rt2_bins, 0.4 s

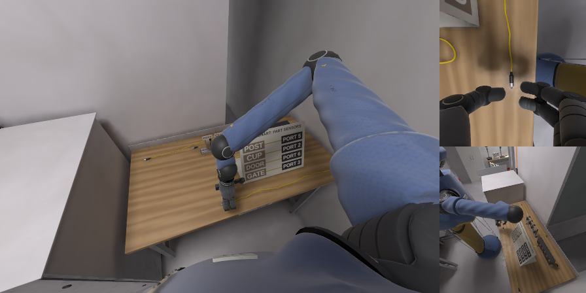R 440 -139 82, 0 -1 -100, -100 3 0, 24, tips 0 -24 159, 15 22 160, -15 22 160. Base. Head -15 48. Camera 134 -25 842, 64 -17 -75, -26 -97 0

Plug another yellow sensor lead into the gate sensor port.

0 127 127 121 128 128 132 214 128 128 128 128 128 128 128 128 128 128 128 128 128 128
